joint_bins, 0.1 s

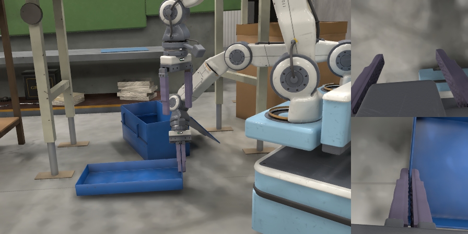R joints -20 83 53 33 63 48, 717 100 50, -36 38 -85, 75 67 -2, 3. L joints 23 4 129 0 47 -23, 551 300 343, 0 0 -100, 0 -100 0, 80. Torso joints 35. Camera -80 1011 580, 64 -72 -27, -75 -66 -3

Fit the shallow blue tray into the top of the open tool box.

128 127 129 128 128 128 1 128 128 128 128 128 128 255 128
